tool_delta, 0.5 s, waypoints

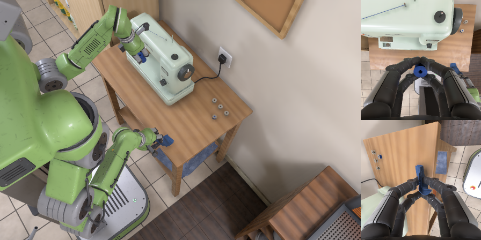R -61 1209 508, 41 84 36, -63 55 -54, 0, tips 18 -5 148, 18 10 148, -18 6 148, -18 -6 148. L -126 963 766, 23 96 18, 62 0 -79, 0, tips 19 4 147, 18 -7 147, -18 -6 146, -18 6 146. Camera 1831, 3 89 45, 100 -3 0

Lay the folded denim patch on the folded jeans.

R488514440446505511501t500510495i500486494m500488495r500512495 L336514589500490501500t500494497i500509496m500508497r500493497
